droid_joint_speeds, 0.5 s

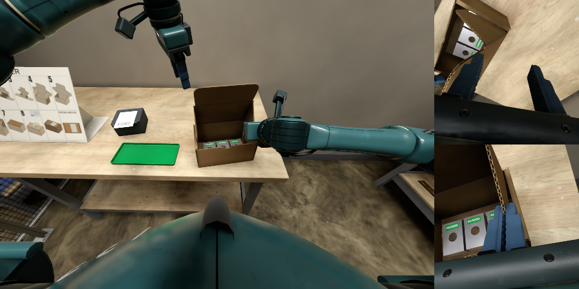R joints 77 46 -85 132 -152 84 84, 480 -122 151, 80 8 -60, 8 -100 -2, 2. L joints 110 25 -84 80 100 -99 -6, 518 98 301, 15 -6 -99, 89 45 11, 56. Torso joints 340. Base. Head 0 47. Camera 108 0 468, 68 0 -73, 0 -100 0

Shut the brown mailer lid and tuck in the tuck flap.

[0.00, 0.00, 0.00, 0.00, 0.00, 0.00, 0.00, 1.00, -0.03, -0.59, -0.06, -0.69, 0.02, -0.12, -0.59, 0.49, 0.001, 0.000, 0.000, 0.000, 0.00, 0.00]
